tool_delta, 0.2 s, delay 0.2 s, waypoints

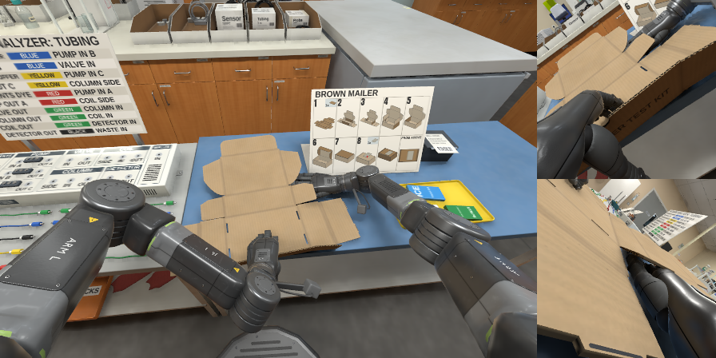R 140 642 493, -44 88 20, -89 -45 0, 28, tips 57 104 72, 26 141 100, 5 153 103, -18 145 98, -39 121 88. L 16 589 238, 13 97 19, 1 19 -98, 96, tips 15 13 123, 21 -106 124, 3 -108 125, -12 -107 122, -28 -103 103. Base. Head -3 46. Camera 1398, 0 74 67, 100 0 0

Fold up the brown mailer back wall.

R487507495496485488501t498500502i500503496m497504494r500500500l499502497 L499505509495501500493t500499500i500500500m502513503r500500500l500499499 B500500500 E499500
